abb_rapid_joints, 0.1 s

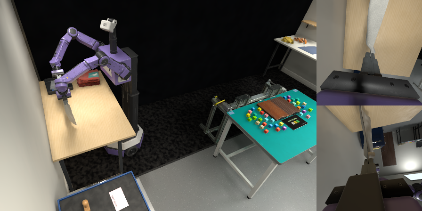R joints 130 29 34 99 50 -42 77, 548 -11 1126, 13 90 -41, -99 14 -1, 2. L joints 141 7 0 75 30 -81 98, 587 251 1119, -3 -20 -98, -99 14 0, 2. Torso joints 810. Base. Camera 795 1629 2219, -48 -59 -65, -81 57 8
T_ROB_R: MoveAbsJ [130.3,28.9,33.7,98.7,49.6,-42.1,77.5], vmax, fine, tool0;
T_ROB_R: g_MoveTo 1.9;
T_ROB_L: MoveAbsJ [140.7,6.9,0.2,74.5,29.8,-81.3,98.5], vmax, fine, tool0;
T_ROB_L: g_MoveTo 1.9;
Set_torso [810.0];
Set_base [0.0,0.0,0.0];

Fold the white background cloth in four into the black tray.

T_ROB_R: MoveAbsJ [130.3,28.9,33.7,98.7,49.6,-42.3,77.6], vmax, fine, tool0;
T_ROB_R: g_MoveTo 0.0;
T_ROB_L: MoveAbsJ [140.6,6.9,0.3,74.4,29.8,-81.4,98.5], vmax, fine, tool0;
T_ROB_L: g_MoveTo 0.0;
